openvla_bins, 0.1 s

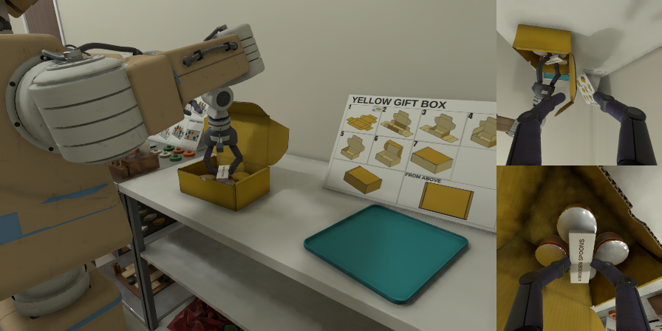R -73 15 899, 3 83 56, -100 3 1, 27, tips 0 -20 145, 0 24 146. L -190 -187 1038, 76 60 -25, 48 -25 84, 43, tips 0 30 146, 0 -30 147. Base. Camera 1178, -3 -94 -33

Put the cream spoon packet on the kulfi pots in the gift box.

129 128 128 128 128 128 25 128 128 128 128 128 128 128 128 128 128 128 128 87 128 128 128 128 128 128 128 128 128
